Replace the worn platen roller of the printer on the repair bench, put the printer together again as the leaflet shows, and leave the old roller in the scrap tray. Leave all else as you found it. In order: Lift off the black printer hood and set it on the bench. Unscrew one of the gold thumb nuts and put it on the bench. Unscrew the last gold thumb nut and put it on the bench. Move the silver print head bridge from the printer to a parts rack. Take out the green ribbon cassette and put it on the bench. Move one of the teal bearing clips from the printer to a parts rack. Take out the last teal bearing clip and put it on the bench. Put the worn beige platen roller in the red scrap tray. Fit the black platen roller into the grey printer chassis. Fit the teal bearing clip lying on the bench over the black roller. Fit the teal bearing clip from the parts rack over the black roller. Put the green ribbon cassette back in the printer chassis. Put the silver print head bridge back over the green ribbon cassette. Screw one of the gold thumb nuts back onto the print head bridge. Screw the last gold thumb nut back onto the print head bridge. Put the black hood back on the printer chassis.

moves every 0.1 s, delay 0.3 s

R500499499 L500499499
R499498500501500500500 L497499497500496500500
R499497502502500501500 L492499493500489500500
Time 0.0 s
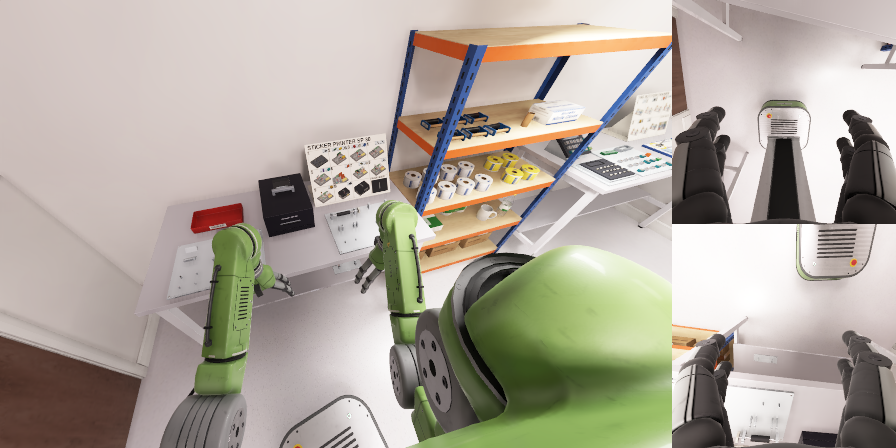C547 R534656341501600499412501453126t518426647i518574647m482574647r482426647e538622268 L448657320499600501588501547126t518574647i518426647m482426647r482574647e450622248 E473546

R499497503503500502500 L488500490500484500500e496498492
R498496504503500502500 L486499490500482500500
R498496504503500501500 L487499490500482500500e496497491
R498496504503500501500 L487499490500482500500
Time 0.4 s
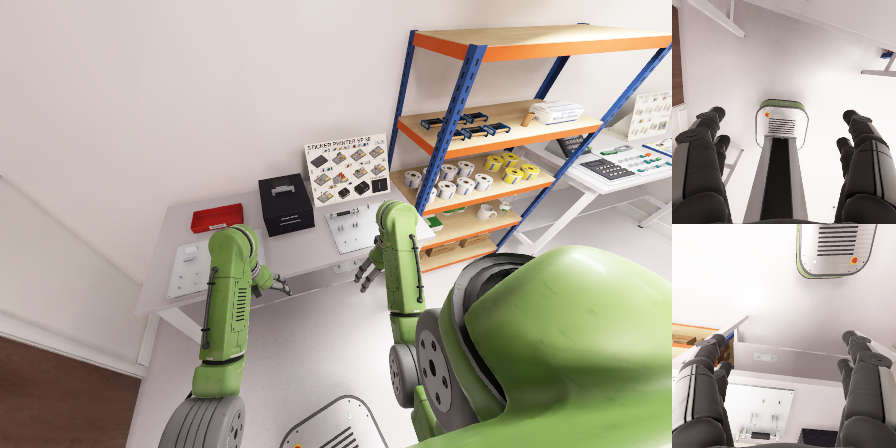C547 R533656341500600501412501453126t518426647i518574647m482574647r482426647e538622268 L446657319499600500583501555126t518574647i518426647m482426647r482574647e449622247 E473546

R498497504504500502500e500501500 L487500490500483500500e497496491
R499496504504500502500 L486500490500483500500
R499496504503500501500 L486499490500483500500
R498496504503500501500 L487500490500483500500e497497493
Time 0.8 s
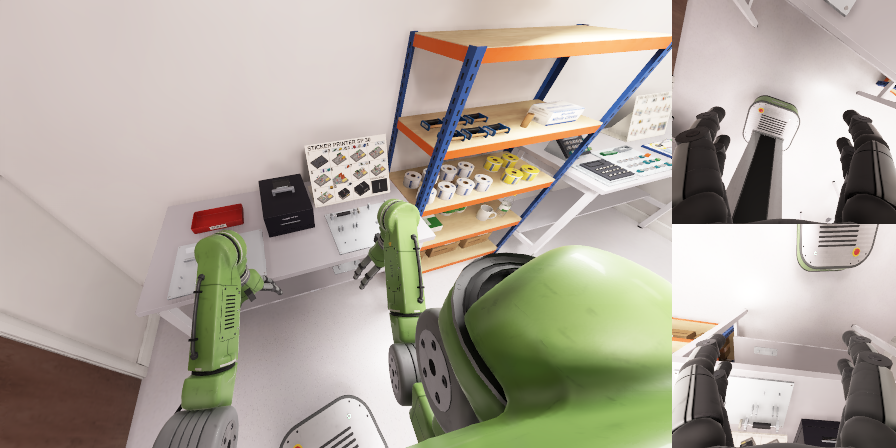C547 R533655344498600505411501453126t518426647i518574647m482574647r482426647e538624270 L441657315499600500567500575126t518574647i518426647m482426647r482574647e448621244 E473546

R497496505503500502500 L487500491500482500500
R498496504503500502500 L487500490500482501500e498495492
R499496504503500502500 L487500490500483501500
R499495504504500501500 L488499490500483500500
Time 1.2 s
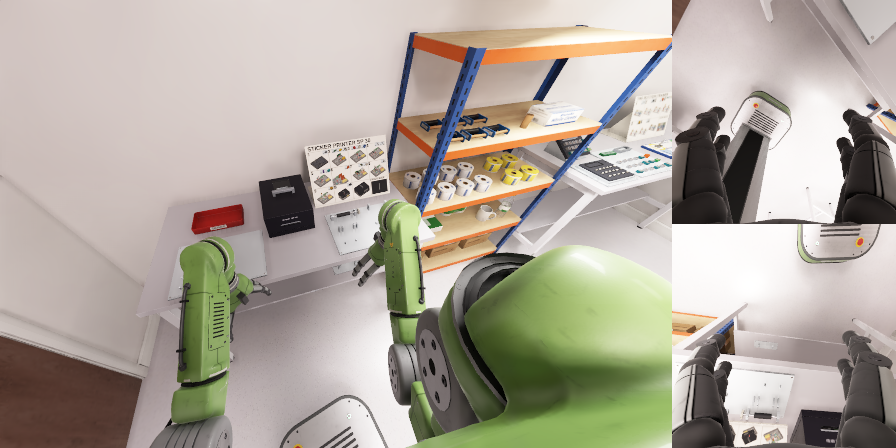C547 R532655346496599510412501453126t518426647i518574647m482574647r482426647e538626270 L435658312499600500547500589126t518574647i518426647m482426647r482574647e447622240 E473546

R498496503504500501500 L488499490500483500500
R498495504503500502500 L487498490500483500500
R498496504503500502500 L486498490499483500500
R498496504503500502500 L487499490499482500500
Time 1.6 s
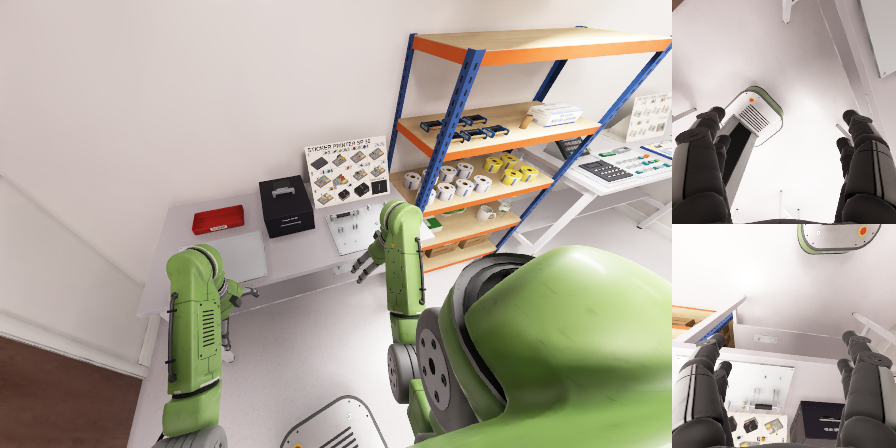C547 R531654348494599514412501453126t518426647i518574647m482574647r482426647e538628270 L430659308499600500523500597126t518574647i518426647m482426647r482574647e446622237 E473546

R498496504503500501500 L487499491500482500500
R498496504503500501500 L488499491500483500500
R498496504504500502500 L487499491500483500500
R498496504503500502500 L487500491500483500500e498497495
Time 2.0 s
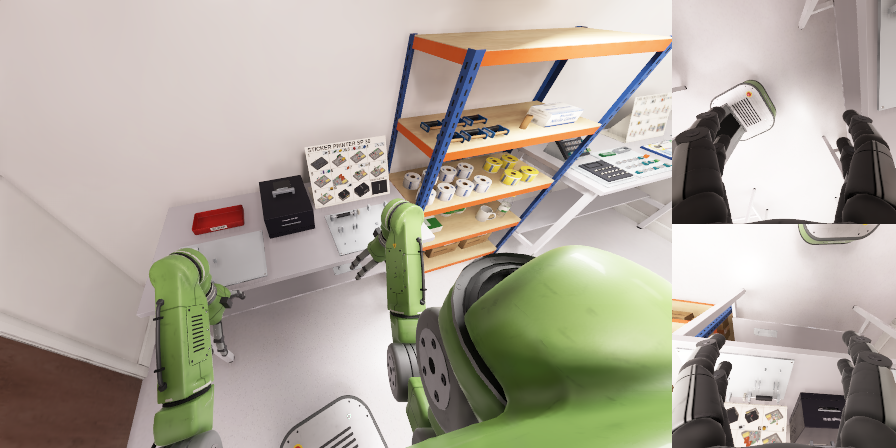C547 R530653350491598518412500453126t518426647i518574647m482574647r482426647e538629271 L424659304499600499497501600126t518574647i518426647m482426647r482574647e445622235 E473546

R499495504503500502500 L488500490500482500500
R499496504503500501500 L488499490500483501500
R499497504504500501500 L488499490500483501500
R498496504504500502500 L488499489500483500500
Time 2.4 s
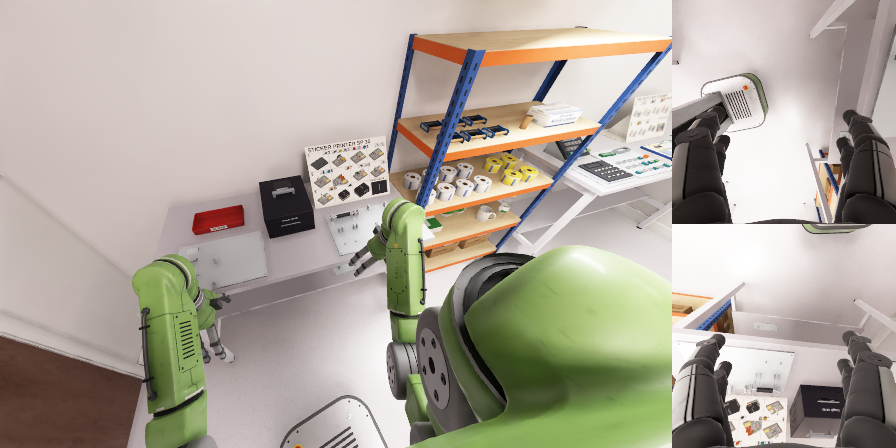C547 R529652353489597522411501454126t518426647i518574647m482574647r482426647e538631272 L419659301500600500473500596126t518574647i518426647m482426647r482574647e444624233 E473546

R498496504503500502500 L488500488500483499500
R498496504503500502500 L488500488501483499500
R499496504503500501500 L489499488502482500500
R499496504503500501500 L489499487502482500500e501501491
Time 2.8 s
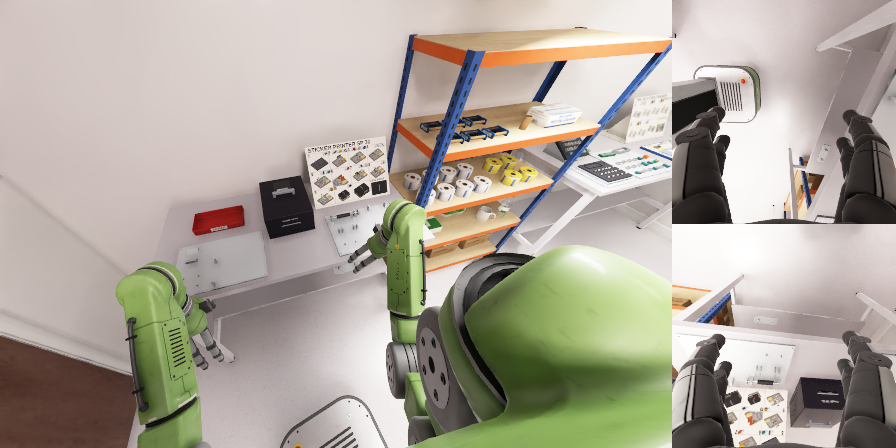C547 R529651355487595527411501453126t518426647i518574647m482574647r482426647e538633272 L414659297500600500450500587126t518574647i518426647m482426647r482574647e444624231 E473546

R498496504503500502500 L490499487501483500500
R498496504503500502500 L490499487501483499500
R498496504504500502500 L490499487501483500500
R498496504 L489499486501483500500
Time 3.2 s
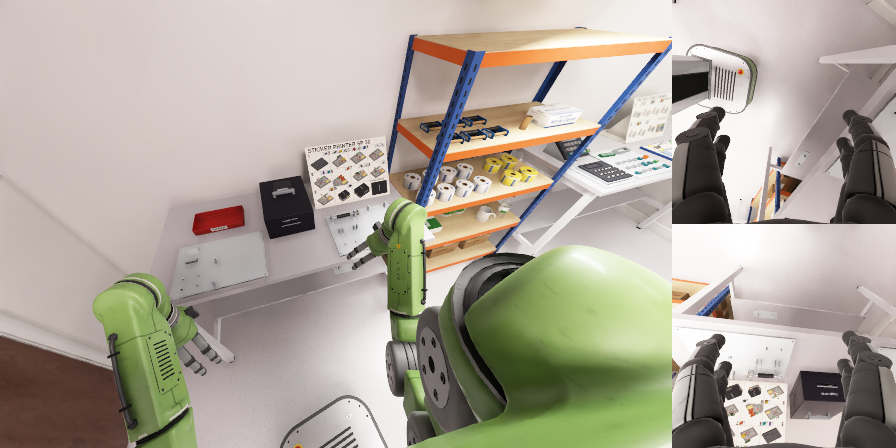C547 R528650357485594531411501453126t518426647i518574647m482574647r482426647e538634273 L409660292500600502430499571126t518574647i518426647m482426647r482574647e444626228 E473546

R499497504503500501500 L489500486501483499500e502501493
R498496504503500502500 L489500486502482499500
R499496504504500502500 L489500487502483500500
R499496504504500502500 L489499487501483500500
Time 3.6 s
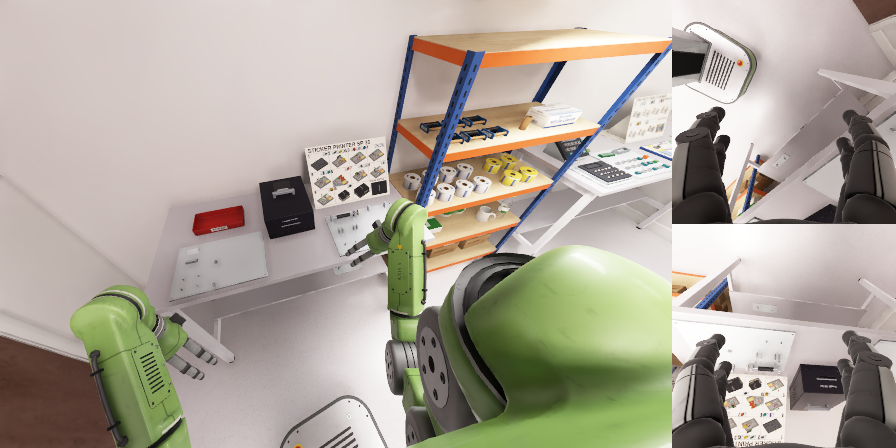C547 R527648359483592534411501454126t518426647i518574647m482574647r482426647e538635274 L405659287500600504414498552126t518574647i518426647m482426647r482574647e444627225 E473546

R499497504503500501500e500506503 L489499487501483500500e502500495
R499496505503500501500 L489500486501482499500
R499496505503500502500 L489500487502483499500
R499496504503500502500 L489499487502483500500
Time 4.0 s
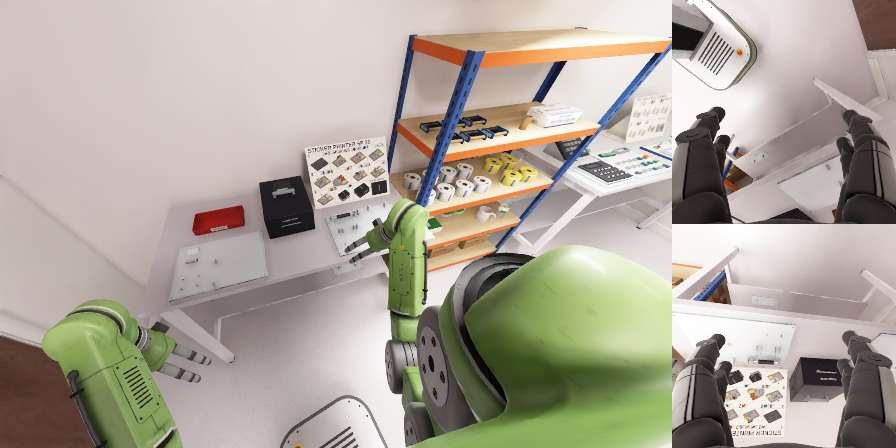C547 R526647362480590539411501453126t518426647i518574647m482574647r482426647e538636275 L400659282500600506404498529126t518574647i518426647m482426647r482574647e445628222 E473546

R498497504503500502500 L489499487501483500500e502500495
R498496504504500501500 L489500486501482500500
R498496504504500502500 L490500487501483500500
R498497504503500502500 L490501487502483500500
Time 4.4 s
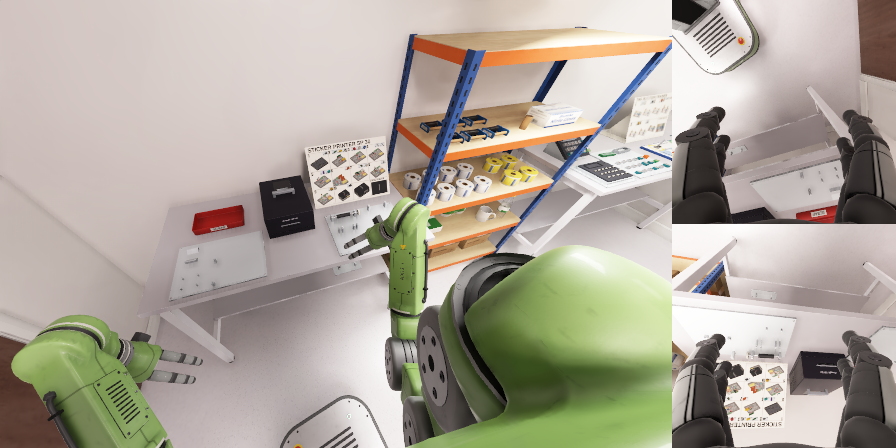C547 R526645364478588542411501453126t518426647i518574647m482574647r482426647e538637276 L395659276498600509400498504126t518574647i518426647m482426647r482574647e445629220 E473546

R499496505503500502500 L490500487502483499500e502500497
R499496504503500501500e500504503 L489500487501482499500
R499496504503500501500 L489500486501482500500e502499497
R498497503503500502500 L490499486502483500500
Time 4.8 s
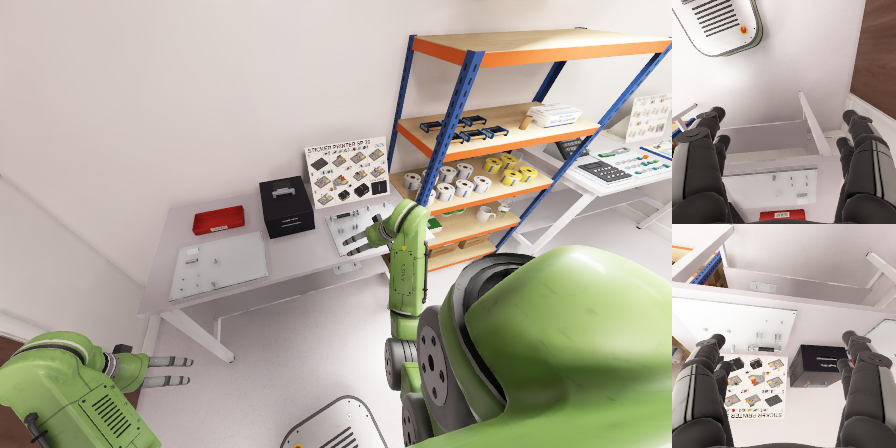C547 R525644366476585546411500454126t518426647i518574647m482574647r482426647e539639276 L391659271497599511402499479126t518574647i518426647m482426647r482574647e446630219 E473546

R499496503 L493498490501488500500
L497500495500494500500
R501499500501500500500 L499500498
hold
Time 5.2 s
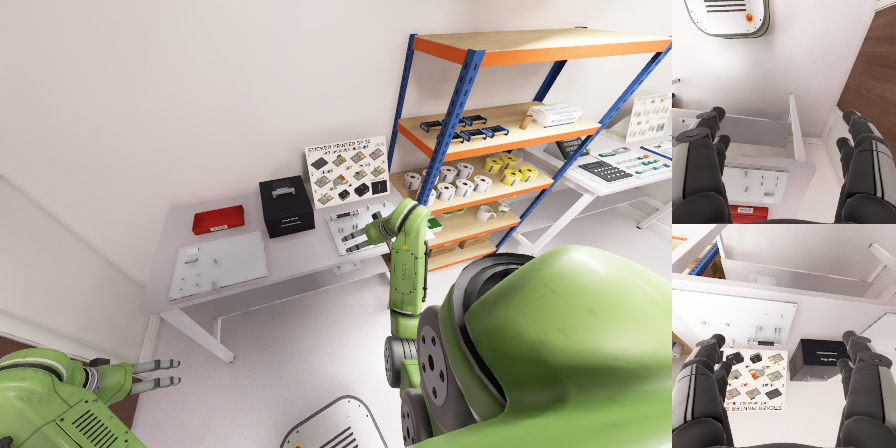C547 R524642368474583550411500454126t518426647i518574647m482574647r482426647e539639277 L386658266495599512410501456126t518574647i518426647m482426647r482574647e447629217 E473546

hold
R500499498
hold
hold
R501499498 L501499498
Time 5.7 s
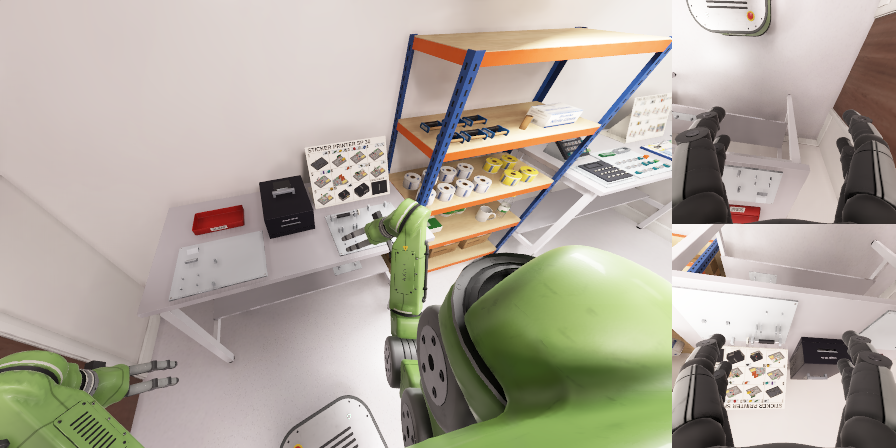C547 R524642369474582550411501454126t518426647i518574647m482574647r482426647e539640277 L386659266495599511411501453126t518574647i518426647m482426647r482574647e447630218 E473546

hold
R500499498
R500499498
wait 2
B504499499
B510498498
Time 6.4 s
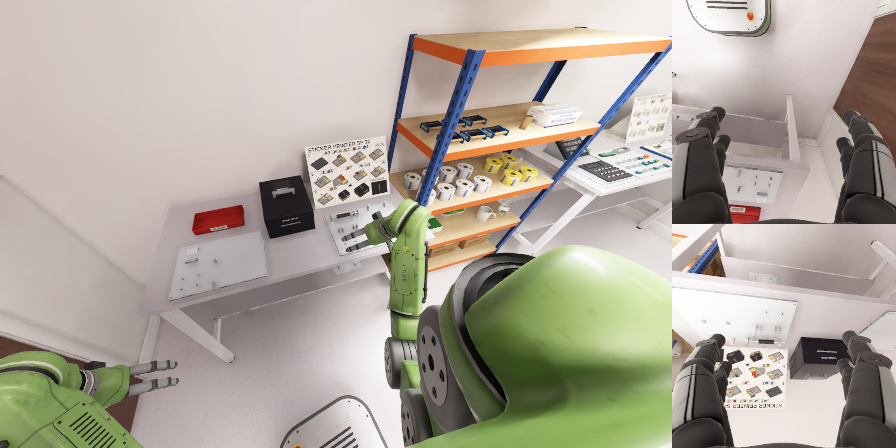C547 R524642368474582550411501454126t518426647i518574647m482574647r482426647e539640277 L386658265494599511411500454126t518574647i518426647m482426647r482574647e447630217 E473546

B518497496
B525496494
B533495492
B539493490
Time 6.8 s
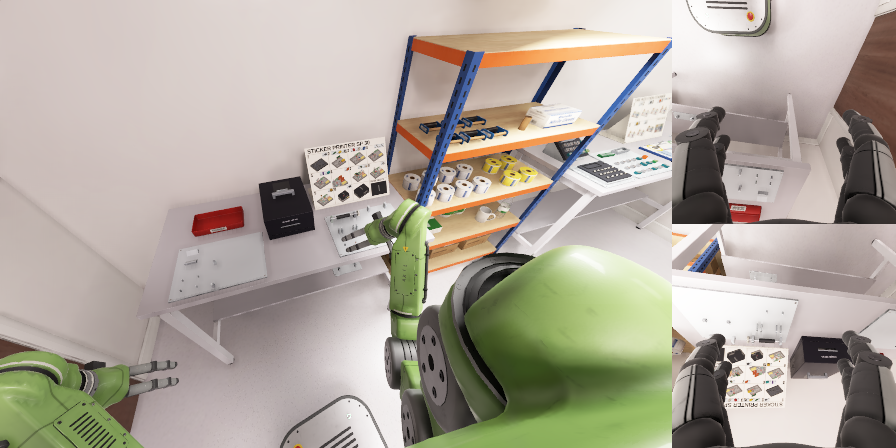C546 R524641369474582551411501454126t518426647i518574647m482574647r482426647e538640278 L386658266494599512411501454126t518574647i518426647m482426647r482574647e447630218 E473546

B545492489
B550491488
B554491487
B558490486
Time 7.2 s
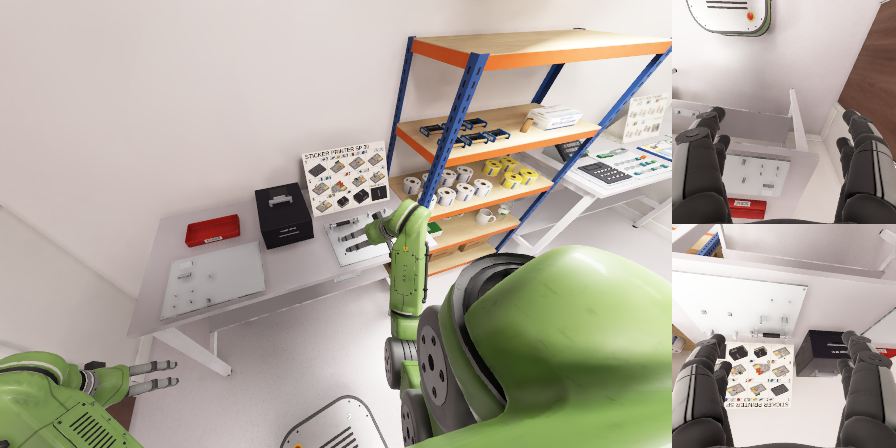C546 R524642369474582551411501454126t518426647i518574647m482574647r482426647e539640275 L386659266495599512411501454126t518574647i518426647m482426647r482574647e448630216 E473546

B560489485
B563489484
B564489484
B564489485
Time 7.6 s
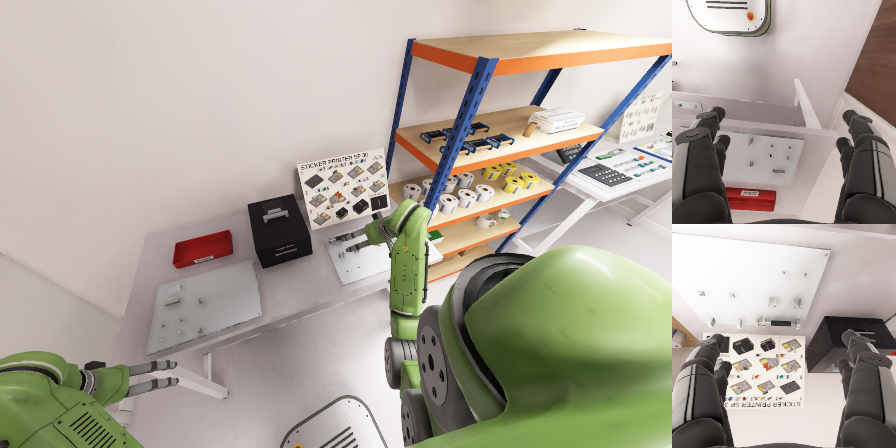C546 R524642369474582551411501454126t518426647i518574647m482574647r482426647e539640274 L386658266494599512411500454126t518574647i518426647m482426647r482574647e448630215 E473546

B562489485
B560489485
B557490486
B554491487
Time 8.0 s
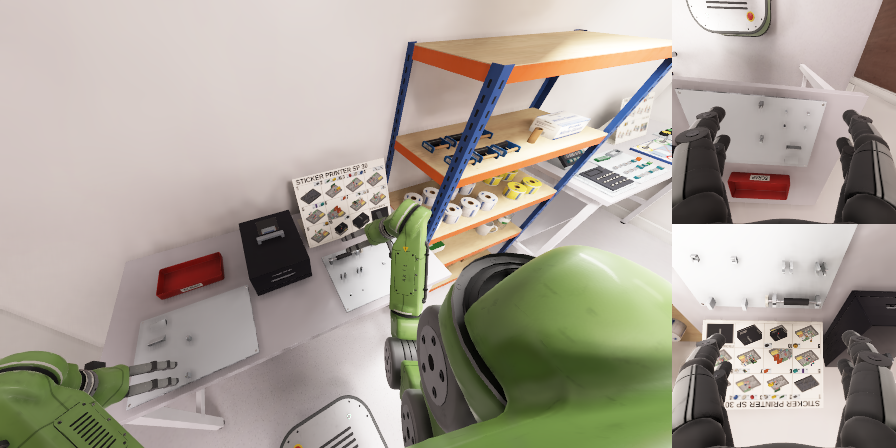C547 R524642368474583550411501454126t518426647i518574647m482574647r482426647e540640274 L386659265495599511411500454126t518574647i518426647m482426647r482574647e448630214 E473546

B550492488
B545492489
B538493491
B532494492
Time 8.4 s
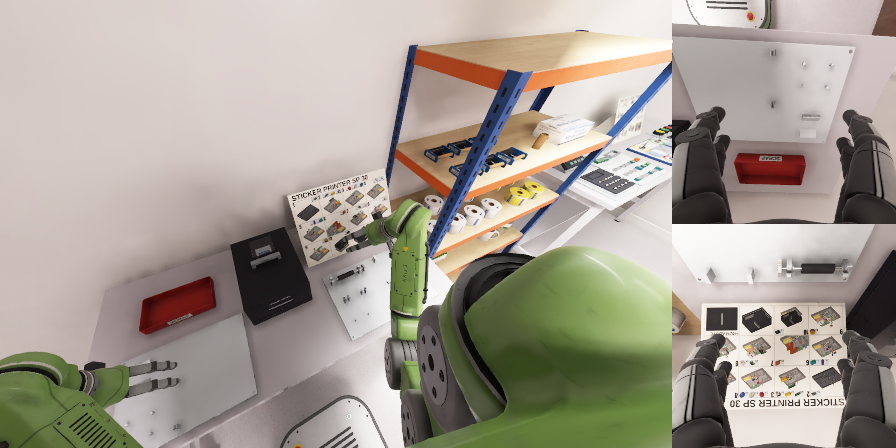C547 R524642368474582550411501454126t518426647i518574647m482574647r482426647e539640274 L386658265494599511411500454126t518574647i518426647m482426647r482574647e448630214 E473546

B525496494
B518497495
B510498498
hold
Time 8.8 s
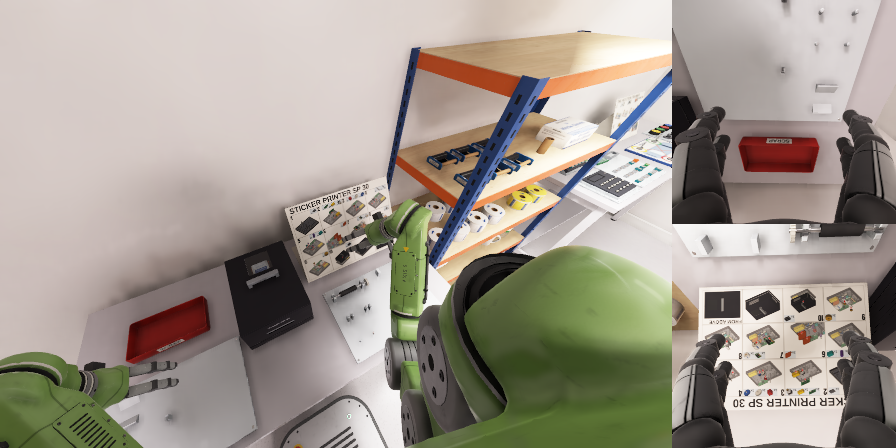C547 R524642367474583550411501454126t518426647i518574647m482574647r482426647e539639274 L386659264495599511411500454126t518574647i518426647m482426647r482574647e448629215 E473546

hold
hold
hold
hold
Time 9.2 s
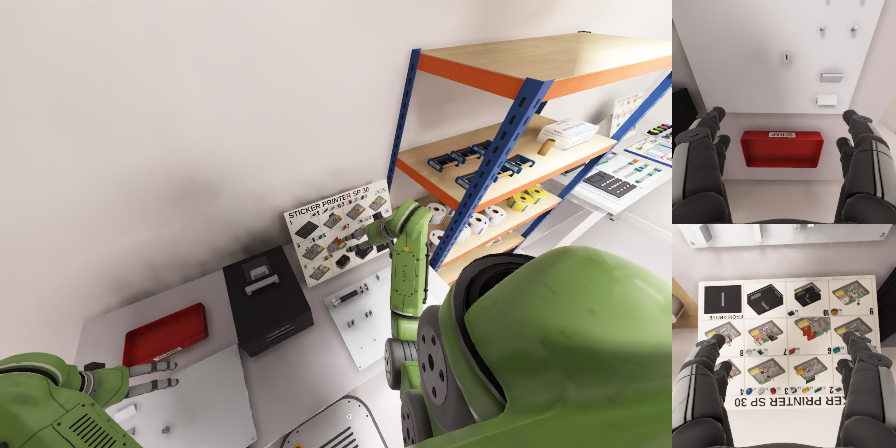C547 R524642368474582550411501454126t518426647i518574647m482574647r482426647e539640276 L386658265495599511411500454126t518574647i518426647m482426647r482574647e448629216 E473546

hold
hold
hold
hold
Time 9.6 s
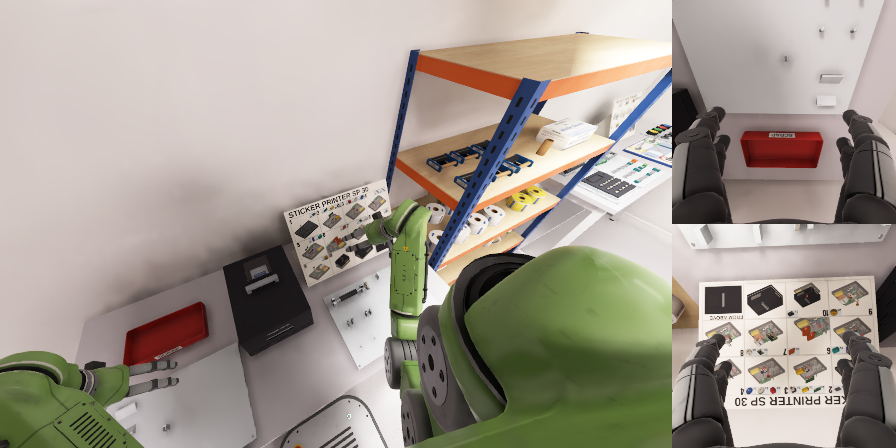C547 R524642368474582550411501454126t518426647i518574647m482574647r482426647e539640277 L386658265495599511411500454126t518574647i518426647m482426647r482574647e447630218 E473546

R510498513e503502518
R518497529
R523497538
R523497538
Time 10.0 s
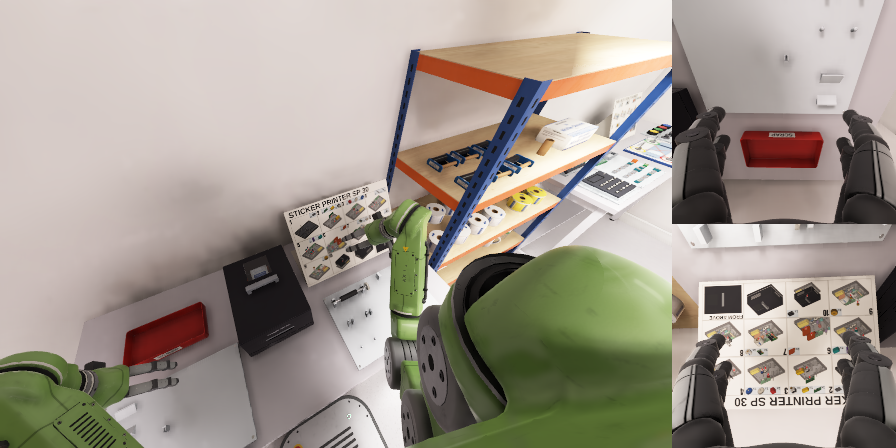C547 R524642369474582550411501454126t518426647i518574647m482574647r482426647e539640277 L386658265494599511411500454126t518574647i518426647m482426647r482574647e447630217 E473546

R524498536
R524497535
R523495535
R521495532
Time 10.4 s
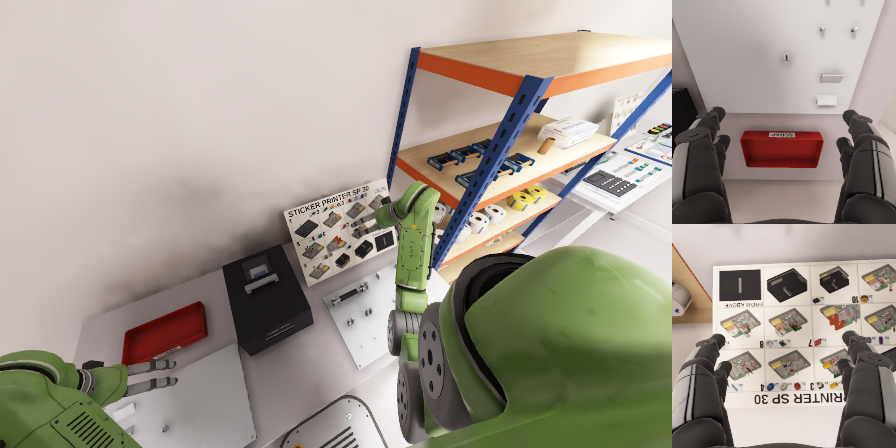C547 R533640384474583550412500453126t518426647i518574647m482574647r482426647e542636290 L386657265495599511411500454126t518574647i518426647m482426647r482574647e447629217 E473546

R514497520
hold
R501500500
hold
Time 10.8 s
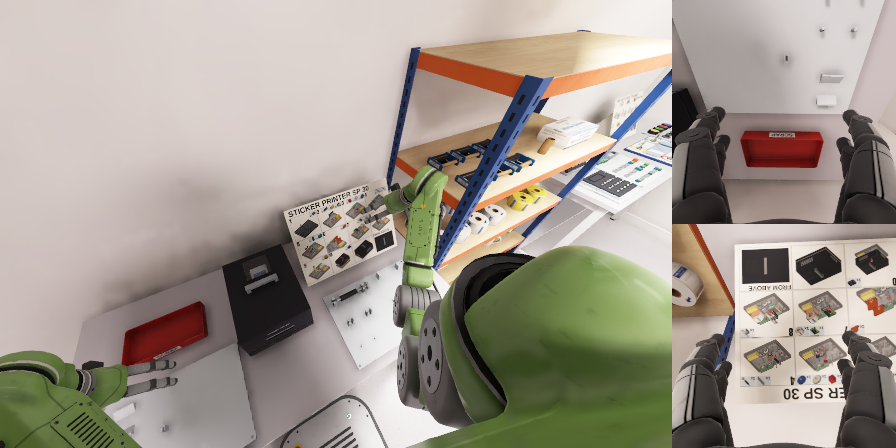C547 R541638398474583550412500453126t518426647i518574647m482574647r482426647e546631303 L386657265494599511411500454126t518574647i518426647m482426647r482574647e447629217 E473546

E502501
E519510
E547524
E577540
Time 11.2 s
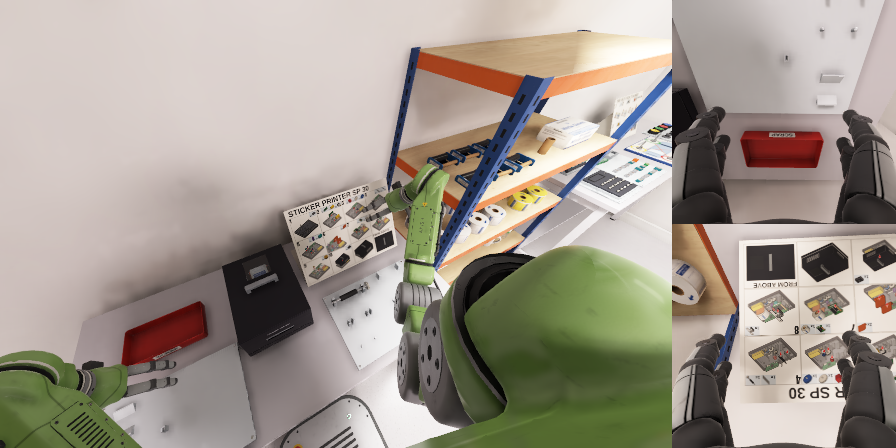C547 R542639399474582550411501454126t518426647i518574647m482574647r482426647e547630304 L386657265494599511411500454126t518574647i518426647m482426647r482574647e447629217 E473546

E595548
E590546
E565533
hold
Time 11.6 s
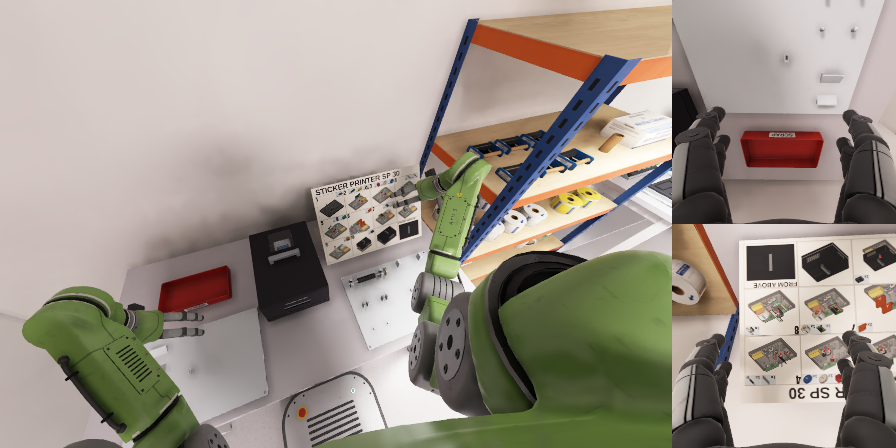C552 R574636389485582554404501472126t518426647i518574647m482574647r482426647e560628295 L395655288497599512404500471126t518574647i518426647m482426647r482574647e446626229 E484552

hold
R499499499
hold
hold
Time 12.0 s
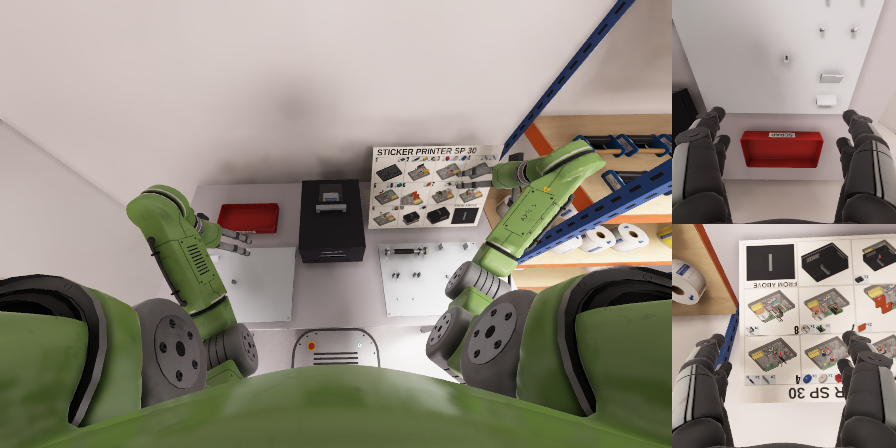C560 R615633365500582557400501498126t518426647i518574647m482574647r482426647e576625278 L415652315500599513400500498126t518574647i518426647m482426647r482574647e448624245 E500560

hold
Re502504502 L510496505500507501500t500498500i500502500m500502500r500498500
L520492511499513501500t500493500i500507500m500507500r500493500
L526491514499517502500t500488500i500512500m500512500r500488500
L526490514499517501500t500489500i500511500m500511500r500489500
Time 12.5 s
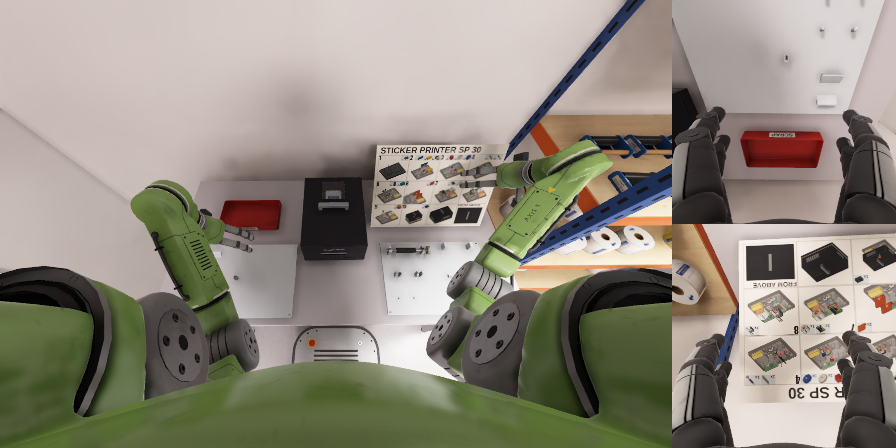C561 R616633364500582557400501499126t518426647i518574647m482574647r482426647e576625277 L416652316500599513400500500126t518574647i518426647m482426647r482574647e448623246 E500560

L526491513499517501500t500492500i500511500m500511500r500489500
L525491513499516501500t500494500i500511500m500511500r500489500
L525491513499516501500t500495500i500511500m500511500r500489500e501494512
L525490513499517501500t500495500i500511500m500511500r500489500
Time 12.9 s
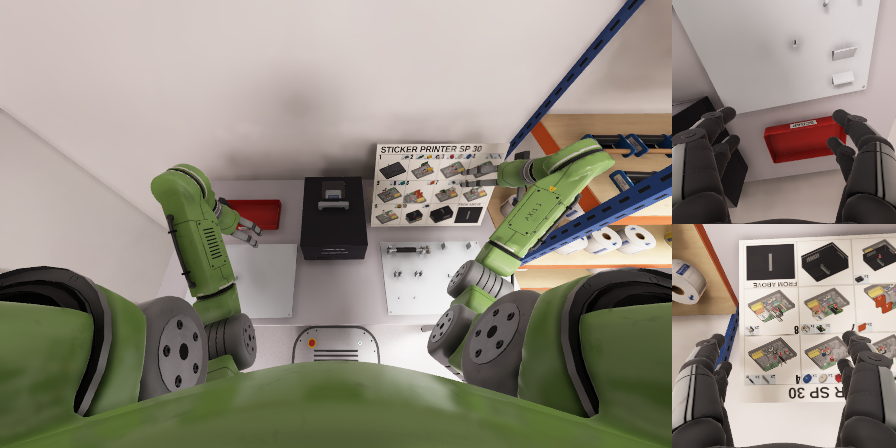C561 R616632364500582557400501499126t518426647i518574647m482574647r482426647e577625278 L427647322500599510403498523106t518561647i518439647m482439647r482561647e448619248 E500560

L525490513499517501500t500493500i500511500m500511500r500489500
L525490513500517501500t500492500i500511500m500511500r500489500
L525490513500516501500t500491500i500511500m500511500r500489500
L526490512499516502500t500491500i500505500m500505500r500495500
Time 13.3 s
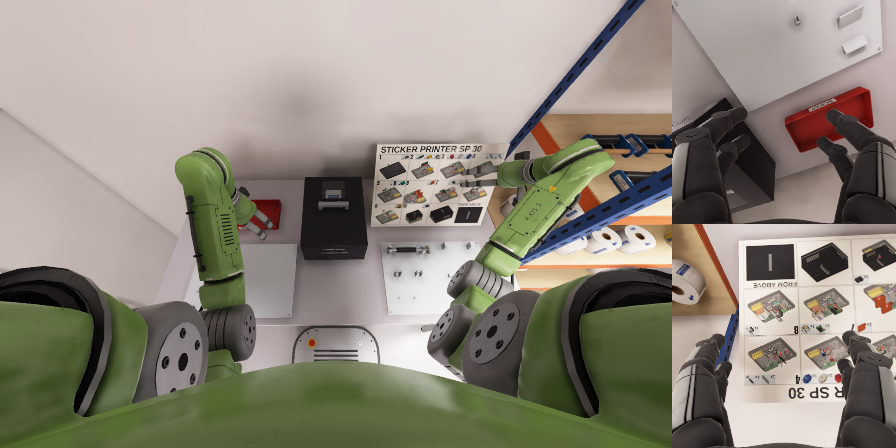C561 R616632364500582557400501499126t518426647i518574647m482574647r482426647e577625278 L437644328500600508411497546085t518554647i518452647m482452647r482548647e448616253 E500560

L526491512499517502500t500491500i500505500m500505500r500495500
L527492512500517501500t500491500
L528494512499516500500t500495499i500510498m500510498r500490498
L530497512499516500500t500479495i500532490m500532490r500468490
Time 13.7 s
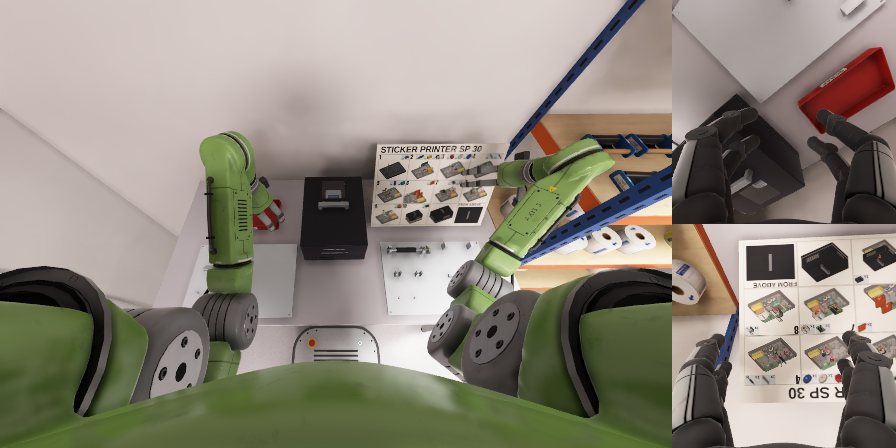C561 R616633364500582557400501499126t518426647i518574647m482574647r482426647e577625278 L448640334499600506424495565064t518543647i518463647m482463647r482537647e450611258 E500560

L532499514499517500500t500495499i500506499m500506499r500494499
L534501514499517500500t500503501i500489502m500489502r500511502
L534501514499517500500
L533502513499517500500i500489502m500489502
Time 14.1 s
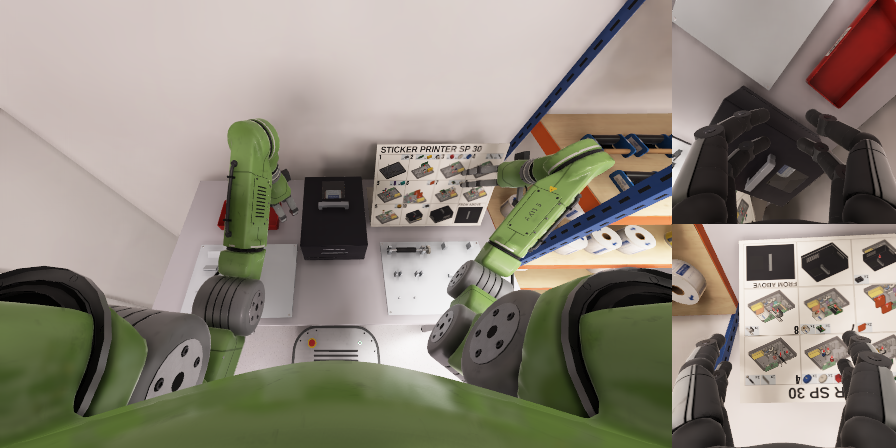C561 R616633364500582557400501499126t518426647i518574647m482574647r482426647e577625278 L460638340499600505442496581027t518526645i518483642m482483642r482517642e452607265 E500560

L533502513499517500500
L534502512499516500500
L533501512499516500500
L533501512500517500500
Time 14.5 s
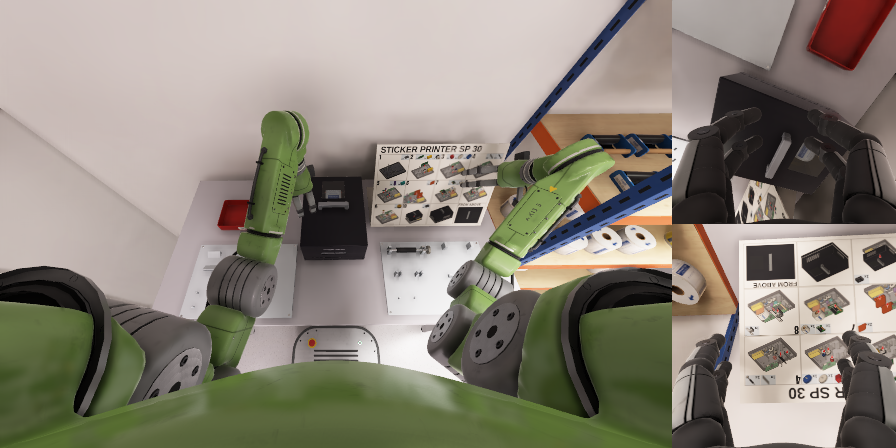C561 R616633364500582557400501499126t518426647i518574647m482574647r482426647e577625277 L475639346499600502464498593052t518534647i518466647m482466647r482534646e457605273 E500560

L533502512500517499500e516490517
Re501500501 L531502511499515499500
L519501506500510499500
L506501501
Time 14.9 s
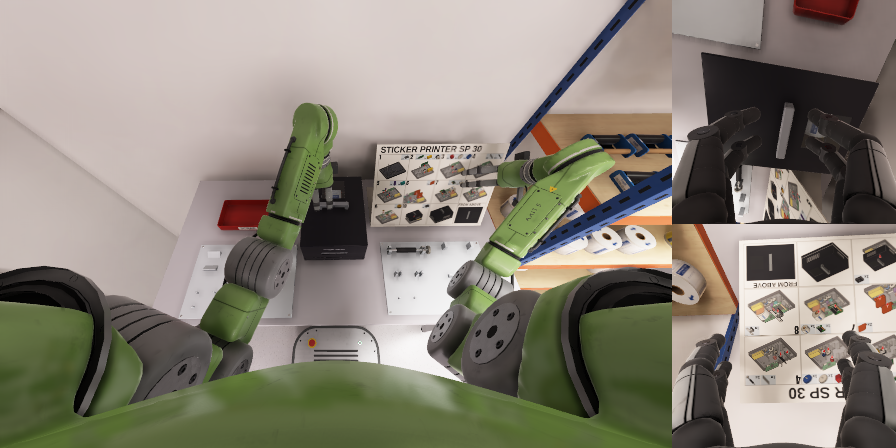C561 R616633364500582557400501499126t518426647i518574647m482574647r482426647e577625277 L489640352498600500487500599052t518534647i518466647m482466647r482535646e464602281 E500560

hold
hold
L498500499
hold
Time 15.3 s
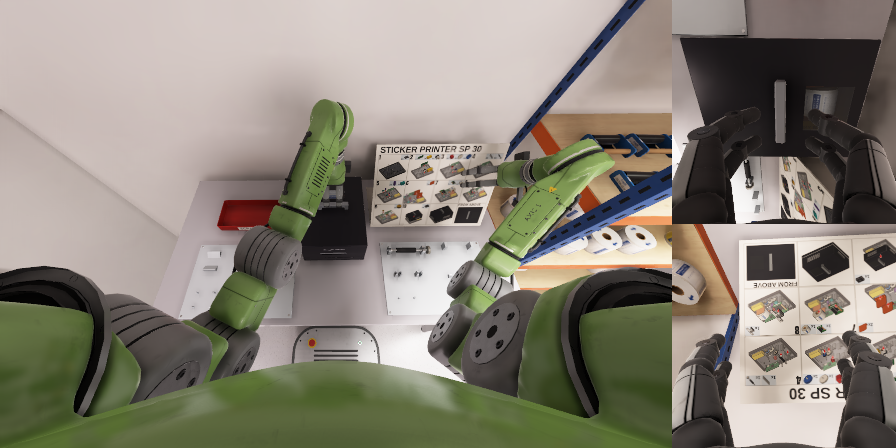C561 R615633363500582557400501499126t518426647i518574647m482574647r482426647e576625277 L496641354499600499499501600052t518534647i518466647m482466647r482535646e468600285 E500560

L500504499
L500511497
L499517496
L498518496
